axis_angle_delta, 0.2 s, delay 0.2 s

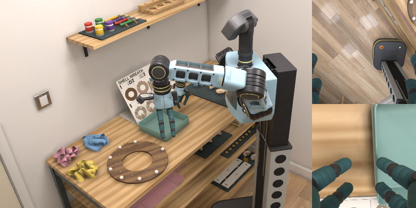R 312 -429 105, 9 -10 -99, 78 62 1, 30, tips 18 -23 131, 19 23 131, -19 23 131, -19 -23 131. L 452 356 525, 0 0 -100, 0 -100 0, 112, tips 19 66 131, 19 -66 131, -19 -66 131, -19 66 131. Base. Camera 505 1379 1242, -2 -85 -53, -99 9 -10

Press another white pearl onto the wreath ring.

right position: -8.1 -8.5 0.0; rotation: -0.06 0.04 -1.00 13.2; gripper: 3.0; index: 0.0 0.0 0.0; middle: 0.0 0.0 0.0; ring: 0.0 0.0 0.0
base: 0.0 0.0 0.0
